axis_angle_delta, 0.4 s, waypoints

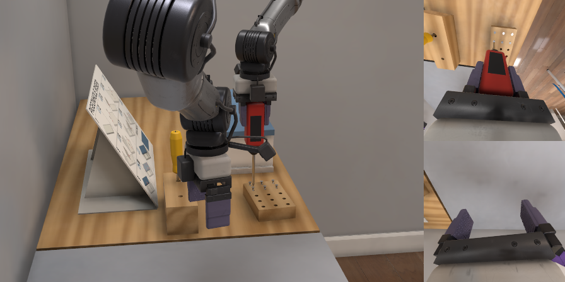R -20 -290 997, 0 0 -100, 72 -69 0, 94. L -140 158 998, -1 1 -100, 83 56 0, 42. Base. Camera 439 -1121 1477, -45 82 -36, 88 47 -1

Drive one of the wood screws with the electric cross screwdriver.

right position: 0.0 0.0 0.0; rotation: 0.00 -0.32 0.95 0.1
left position: 0.0 0.1 -0.8; gripper: 3.2
base: 0.0 0.0 0.0
